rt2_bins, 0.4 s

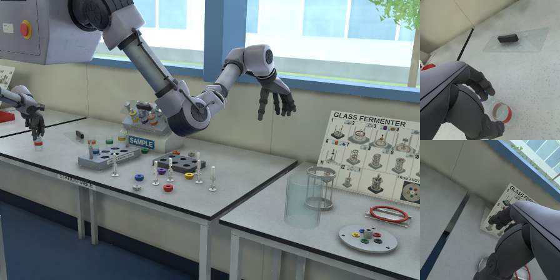R 550 -419 1103, 0 0 -100, 100 -9 0, 96, tips 15 -12 123, 26 105 124, 5 106 125, -16 106 122, -40 102 103. L 346 646 874, 0 0 -100, -79 -61 0, 46, tips 15 -17 124, 23 -77 126, 5 -77 125, -11 -40 66, -27 -38 60. Base. Camera -751 -1150 1425, 77 58 -27, 61 -79 3

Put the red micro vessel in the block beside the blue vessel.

0 128 128 128 128 128 128 0 128 128 128 128 128 128 128 128 128 128 128 128 128 128 128 128 127 116 128 128 128 133 128 128 128 128 128 128 128 128 128 128 128 128 128 128 128 128 128 128
